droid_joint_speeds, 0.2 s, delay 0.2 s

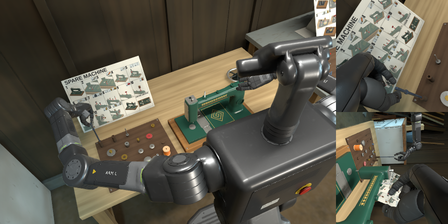R joints 7 62 -7 121 -74 53 85, 400 -212 281, 66 32 -68, -27 95 18, 10, tips 15 29 124, 15 64 125, 6 43 75, -10 40 66, -22 39 59. L joints 58 52 -44 54 89 -66 -47, 572 458 198, 0 0 -100, -82 57 0, 6, tips 15 -32 124, 16 -62 125, 7 -43 75, -10 -40 66, -22 -39 60. Torso joints 375. Base. Camera -245 318 1036, 64 -18 -75, -36 -93 -8

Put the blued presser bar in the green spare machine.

[0.00, 0.00, 0.00, 0.00, 0.00, 0.00, 0.00, 0.90, 0.000, 0.000, 0.000, 0.000, 0.000, 0.000, 0.000, 0.000, 0.000, 0.000, 0.000, 0.000, 0.000, 0.000, 0.000, 0.00, -0.01, 0.00, -0.02, 0.00, 0.00, -0.02, 0.94, 0.000, 0.000, 0.000, 0.000, 0.000, 0.000, 0.000, 0.000, 0.000, 0.000, 0.000, 0.000, 0.000, 0.000, 0.000, 0.000, 0.000, 0.000, 0.00]
